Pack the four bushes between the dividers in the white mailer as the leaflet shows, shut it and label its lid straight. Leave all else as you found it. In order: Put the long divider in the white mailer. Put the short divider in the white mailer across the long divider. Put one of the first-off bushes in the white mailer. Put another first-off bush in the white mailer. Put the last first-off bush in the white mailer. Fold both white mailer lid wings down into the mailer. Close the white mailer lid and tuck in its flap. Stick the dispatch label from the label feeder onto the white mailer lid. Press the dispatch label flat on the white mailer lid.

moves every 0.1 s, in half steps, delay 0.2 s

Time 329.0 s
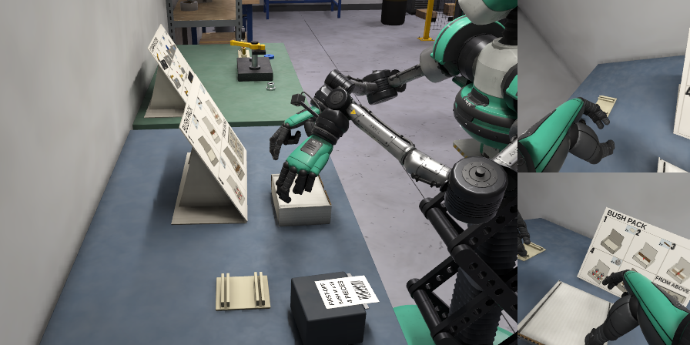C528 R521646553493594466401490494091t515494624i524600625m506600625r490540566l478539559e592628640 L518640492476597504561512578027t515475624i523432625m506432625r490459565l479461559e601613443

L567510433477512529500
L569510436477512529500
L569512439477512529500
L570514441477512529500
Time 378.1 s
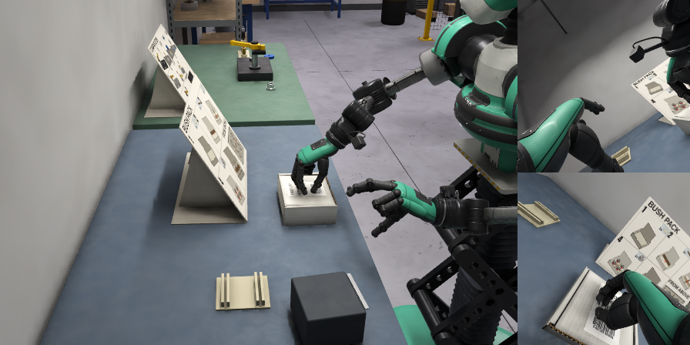C528 R530661536494600499400494493008t515536624i524559626m506558625r490540566l479539560e582630619 L554643479413550506550587497096t515512623i524396625m506394626r490460566l478461560e651595418

hold
Rt500499500
R497508503
hold
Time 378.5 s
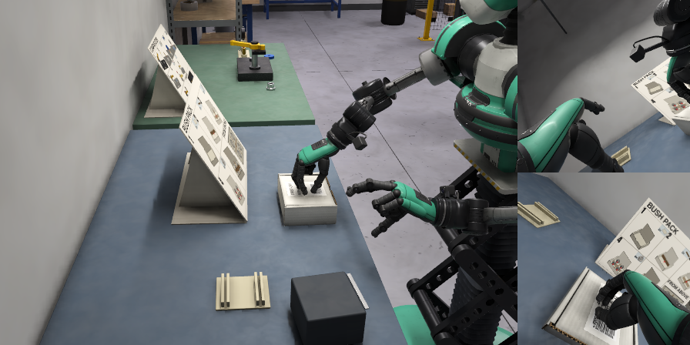C528 R530661536493600499400493493008t515535624i524559626m506558625r490540566l479539560e582630619 L554643479413550506550587497096t515512623i524396625m506394626r490460566l478461560e651595418

R498508501t499499501
Rt499499501
hold
hold
hold
hold
hold
Rt500498500
hold
hold
hold
hold
hold
hold
hold
hold
hold
Rt500498501
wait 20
Rt499497501
hold
hold
hold
hold
hold
hold
Rt500497500
hold
hold
hold
hold
hold
hold
Rt500498501
hold
hold
hold
hold
hold
hold
Rt499498501
hold
hold
hold
hold
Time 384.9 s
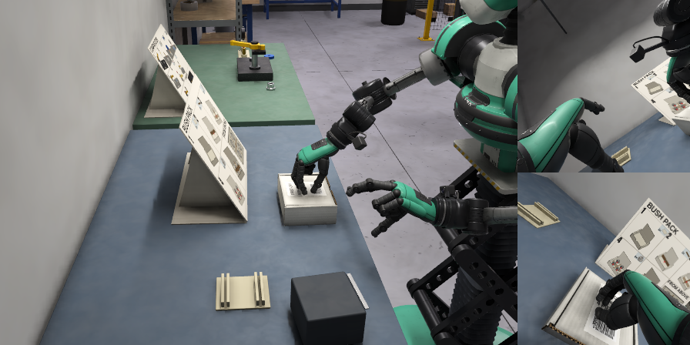C528 R529661536493600499400493493008t515535625i524559626m506558625r490540566l479539560e582630619 L554643479413550506550587497096t515512623i524396625m506394626r490460566l478461560e651595418

Rt500497501
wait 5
R500500503
R499486506501500502500t500490500i500506500m500506500e495490507
R497460513500500503500t500483500i500511500m500512500
R498438520499500506500t500483499i500516500m500516500
R501432527t500485499i500517500m500517500
R504434533500500503500t500486500i500518500m500517500
